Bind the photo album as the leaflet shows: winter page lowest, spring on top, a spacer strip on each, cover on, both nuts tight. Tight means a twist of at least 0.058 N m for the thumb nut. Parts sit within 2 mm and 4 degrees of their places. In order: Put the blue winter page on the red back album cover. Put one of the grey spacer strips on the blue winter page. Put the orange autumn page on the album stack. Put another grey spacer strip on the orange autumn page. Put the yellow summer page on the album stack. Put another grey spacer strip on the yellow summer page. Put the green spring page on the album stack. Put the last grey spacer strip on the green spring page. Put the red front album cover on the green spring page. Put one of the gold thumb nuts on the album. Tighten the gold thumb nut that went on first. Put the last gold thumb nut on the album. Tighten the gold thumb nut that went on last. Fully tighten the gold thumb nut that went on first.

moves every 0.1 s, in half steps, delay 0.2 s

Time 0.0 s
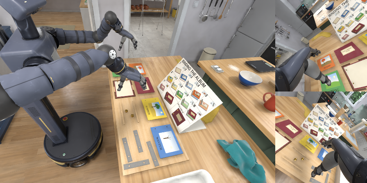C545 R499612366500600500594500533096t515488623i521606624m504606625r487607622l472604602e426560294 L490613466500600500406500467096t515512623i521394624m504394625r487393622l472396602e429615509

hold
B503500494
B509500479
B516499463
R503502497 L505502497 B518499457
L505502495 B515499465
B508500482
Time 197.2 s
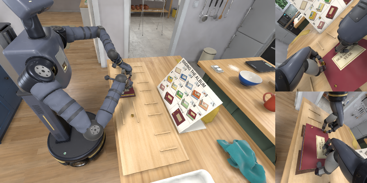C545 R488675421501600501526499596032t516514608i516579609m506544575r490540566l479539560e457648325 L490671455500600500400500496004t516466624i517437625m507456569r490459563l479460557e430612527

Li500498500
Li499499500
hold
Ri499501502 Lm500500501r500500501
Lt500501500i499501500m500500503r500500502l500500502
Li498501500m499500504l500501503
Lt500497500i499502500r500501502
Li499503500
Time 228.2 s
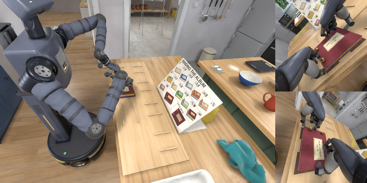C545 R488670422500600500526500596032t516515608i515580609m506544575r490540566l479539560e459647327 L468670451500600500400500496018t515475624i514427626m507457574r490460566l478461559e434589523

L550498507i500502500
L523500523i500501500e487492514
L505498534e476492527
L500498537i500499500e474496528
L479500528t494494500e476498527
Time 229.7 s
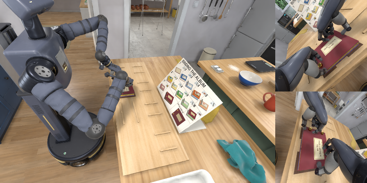C545 R488670421500600500526500596032t516515608i515580609m506544575r490540566l479539560e459647327 L474670447500600500400500496016t515475624i515432625m507457574r490460566l478461559e437589520

L498500538
L479502530t495496499
L452502513t496495499e482502519
L452502492t499498499e500502500
L477500475t501500500e517502485
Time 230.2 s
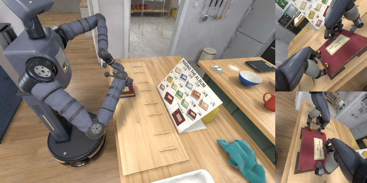C545 R488670422500600500526500596032t516515608i515580609m506544575r490540566l479539560e459647327 L472670454500600500400500496017t515476624i515431625m507457574r490460566l478461559e431589526

L495500466t501501500e526504474
L502500462e530502465
L521500470i501506500e524500473
L548500487i500506499e514498482
L546500508i500503500
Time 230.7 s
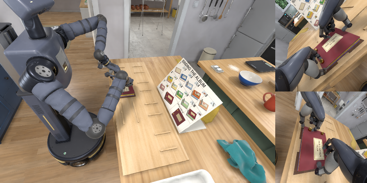C545 R489670422500600500526500596032t516515608i515580609m506544575r490540566l479539560e459647327 L468671448500600500400500496018t515476624i515427626m507457574r490460566l478461559e437590520

L522500527i500501500
L505498534i500499500
L499498535
L478498525t498497500
L449500510t499496500e482500519
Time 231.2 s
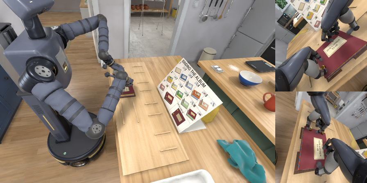C545 R488670421500600500526500596032t516515608i515580609m506544575r490540566l479539560e459647327 L475670452500600500400500496019t516479624i515432625m507457574r490460566l478461559e433589524

L450500491t500499500
L477498475
L497500466
L502500462
L499500471i501506500
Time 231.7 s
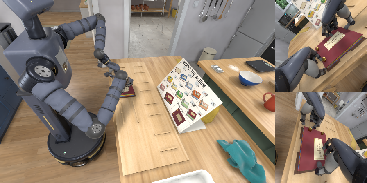C545 R488670422500600500526500596032t516515608i515580609m506544575r490540566l479539560e459647327 L467670452500600500400500496018t515475624i514428625m507457574r490460566l478461559e433590525

L496498486i501508499
hold
Li501505499
hold
L509500502
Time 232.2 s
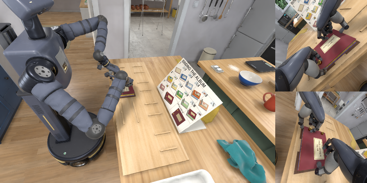C545 R488670421500600500526500596032t516515608i515580609m506544575r490540566l479539560e459647327 L468670447500600500400500496017t515476624i515430625m507457574r490460566l478461559e437590521

L534500503i500504500e501492498
L552500507e501492498
L538500517i499499500e493494506
L514500527i499497500e482496519
L501498535e476498525
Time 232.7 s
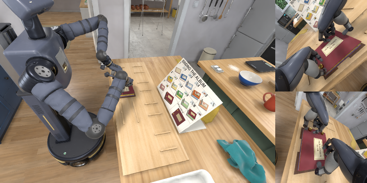C545 R488670422500600500526500596032t516515608i515580609m506544575r490540566l479539560e459647327 L474670448500600500400500496015t515476624i516434625m507457574r490460566l478461559e437589520

L490498534t497496499e474498528
L464500520t497494499e478502525
L444502500i500499500e489504513
L462500483t500499500
L488500472t500501500
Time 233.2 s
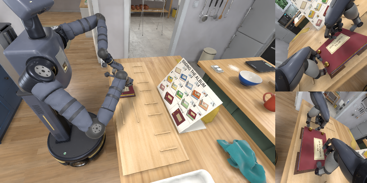C545 R488670422500600500526500596032t516515608i515580609m506544575r490540566l479539560e459647327 L470670455500600500400500496016t515475624i515431625m507457574r490460566l478461559e431589527

L501500465
L510500466i501504500
L536498478i501507499
L551498497i501506499e508492490
L538500517i500502500
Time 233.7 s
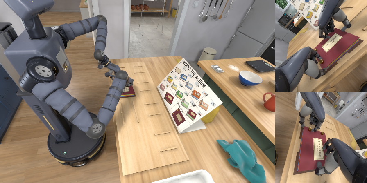C545 R488670421500600500526500596032t516515608i515580609m506544575r490540566l479539560e459647327 L469670448500600500400500496018t515476624i515429626m507457574r490460566l478461559e437590521

L514500529i500499500
L501500535t499498500
L492500533t497495500
L465500518t498493499
L448502497t499497500e492502510
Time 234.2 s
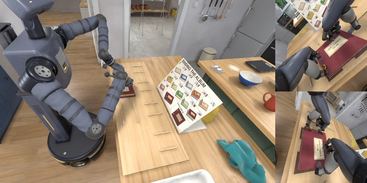C545 R488670421500600500526500596032t516515608i515580609m506544575r490540566l479539560e459647327 L475670453500600500400500496020t516479625i515431625m507457574r490460566l478461559e432589525

L462502481e510502491
L488500472t500501500e521502480
L499500467i500501500e527500470
L510500468
L536498480i501506500
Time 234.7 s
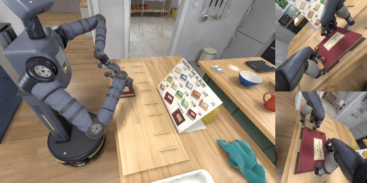C545 R488670422500600500526500596032t516515608i515580609m506544575r490540566l479539560e459647327 L468671451500600500400500495018t514475624i514427625m507457574r490460566l478461559e435590523

L555498498i501505500
L540500516
L512500530i500499500
L502500537i500499500
L491500536t496495500e473494530
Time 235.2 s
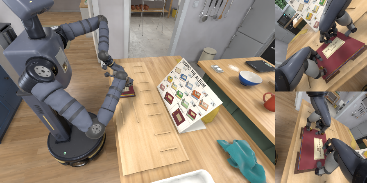C545 R488670421500600500526500596032t516515608i515580609m506544575r490540566l479539560e459647327 L476670448499600500400499496019t516478625i515432625m507457574r490460566l478461559e436590521

L464500522t496492499e480496518
L446500500e490502511
L462500483t500499500e508504492
L488500470
L501502465
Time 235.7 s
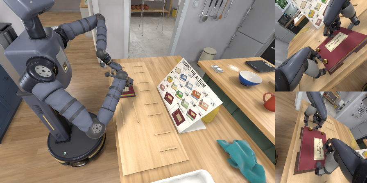C545 R488670422500600500526500596032t516515608i515580609m506544575r490540566l479539560e459647327 L470670454500600500400500496016t515475624i515431625m507457574r490460566l478461559e431590527

L510500466t500501500
L534498479i501505499
L552498494
L537498515i500501500
L512498530t500499500i500499500e480492524
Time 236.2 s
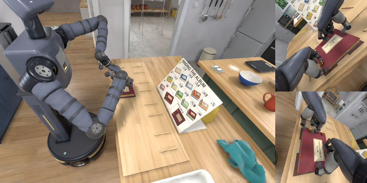C545 R488670421500600500526500596032t516515608i515580609m506544575r490540566l479539560e459647327 L473670447500600500400500496017t515476624i515431625m507457574r490460566l478461559e437590520

L500500537e476492525
L496500532t497493499
L486500510t498493499
L477500492t500498499
L479500485
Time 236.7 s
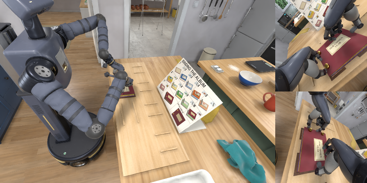C545 R488670422500600500526500596032t516515608i515580609m506544575r490540566l479539560e459647327 L475670454500600500400500496017t515476624i515431625m507457574r490460566l478461559e432589525

L490500486t501501500
hold
L499500498
hold
hold
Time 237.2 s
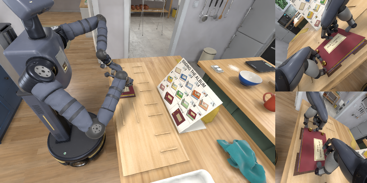C545 R488670421500600500526500596032t516515608i515580609m506544575r490540566l479539560e459647327 L472670451500600500400500496016t515475624i515431625m507457574r490460566l478461559e434590524

hold
hold
R500514500
R500532500
R500540500
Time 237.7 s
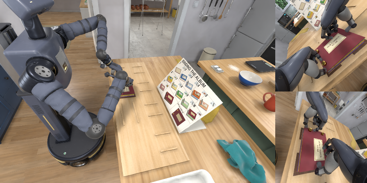C545 R488671422500600500526500596032t516515608i515580609m506544575r490540566l479539560e459647327 L472670451500600500400500496017t515475624i515430625m507457574r490460566l478461559e434590524

R500534500
R499526498
R499522498t500500501i500500501
R499518498
R499516498
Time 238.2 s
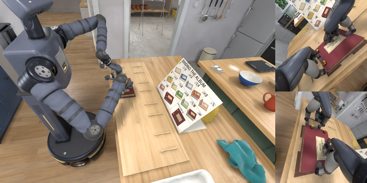C545 R488675422501600501526499596032t515515607i516580608m506544575r490540566l479539560e457649326 L471670451500600500400500496017t515475624i515430625m507457574r490460566l478461559e434590524

R499514498
hold
R498514499
hold
Rt501499501
Rt501498502
hold
R498512499i500500502 L503502503
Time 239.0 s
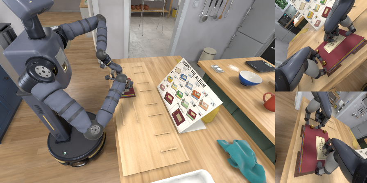C545 R488675422501600500527499596031t515515607i516579608m506544575r490540566l479539560e457649327 L471670451500600500400500496017t515475624i515430625m507457574r490460566l478461559e434590524

L502502506
Rt501498502 L490500509
Rt501498502 L475500507
L478500496
L490502480e516500483
L498500469i500503500e524496475
